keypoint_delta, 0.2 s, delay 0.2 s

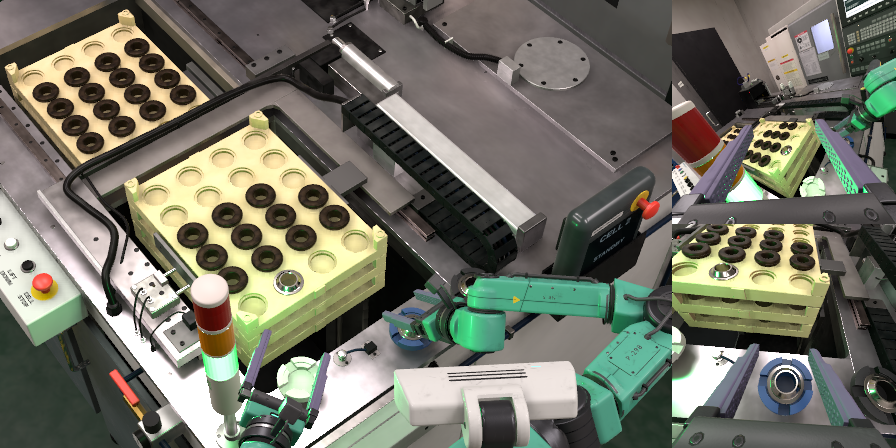R 127 1591 1067, -50 61 62, 78 0 63, 63. L -56 1314 805, 21 12 97, 92 31 -24, 80. Camera 1686, 0 79 62, 100 0 0

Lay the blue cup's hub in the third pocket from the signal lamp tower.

R520509484503500503504500501 L500500500500500500500500500
